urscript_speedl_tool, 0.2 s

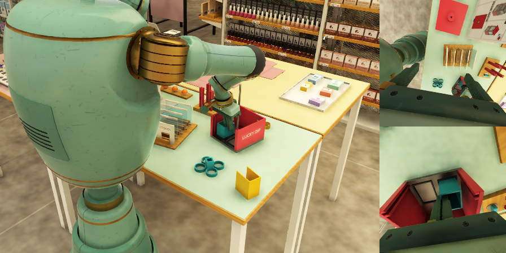R 151 771 1268, 20 97 16, -62 0 79, 2. L -172 504 1244, 0 100 0, 62 0 78, 110. Base. Camera 831, 0 52 85, 100 0 0

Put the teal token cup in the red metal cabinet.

speedl(in_tool([0.000, -0.003, 0.000, 0.00, 0.02, 0.00]), a=5) # right
rq_move(216) # right
speedl(in_tool([0.000, 0.000, 0.000, 0.00, 0.00, 0.00]), a=5) # left
rq_move(0) # left
set_base([0.000, 0.000, 0.00])
